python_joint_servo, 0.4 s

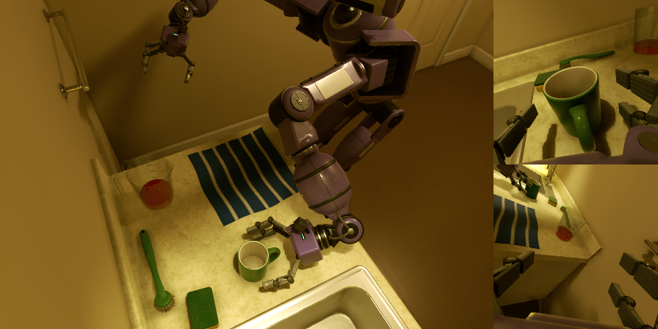R joints 97 91 -66 104 -35 24 -75, 699 -137 195, 53 78 -34, 84 -41 36, 128. L joints 124 36 132 94 148 99 -125, 679 515 60, 93 -20 -30, -21 -98 0, 128. Torso joints 380. Camera 857 833 932, -26 -56 -79, -91 42 0
right.servo_j([1.698, 1.582, -1.146, 1.812, -0.615, 0.412, -1.304])
right.gripper.move(0.128)
left.servo_j([2.172, 0.625, 2.311, 1.640, 2.584, 1.723, -2.181])
left.gripper.move(0.128)
torso.move(0.380)

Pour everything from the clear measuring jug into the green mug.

right.servo_j([1.655, 1.383, -1.123, 1.709, -0.559, 0.349, -1.292])
left.servo_j([2.252, 0.739, 2.301, 1.749, 2.432, 1.819, -2.295])
